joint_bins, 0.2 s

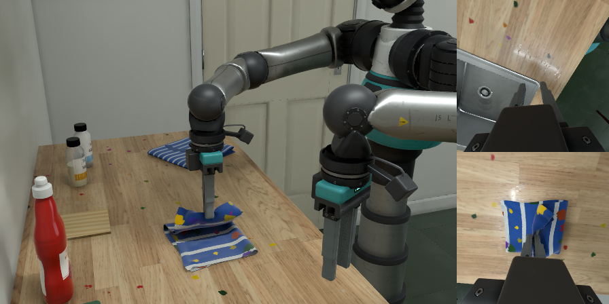R joints 79 4 -84 63 78 -88 60, 471 51 984, 1 2 -100, -1 -100 -2, 3. L joints 86 77 -85 101 89 -92 -37, 369 377 1050, 0 0 -100, -87 -49 0, 30. Torso joints 330. Camera 685 864 1445, -28 -89 -37, -95 30 0

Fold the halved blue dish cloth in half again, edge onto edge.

122 104 125 95 124 134 123 0 128 128 128 128 128 128 128 95 128
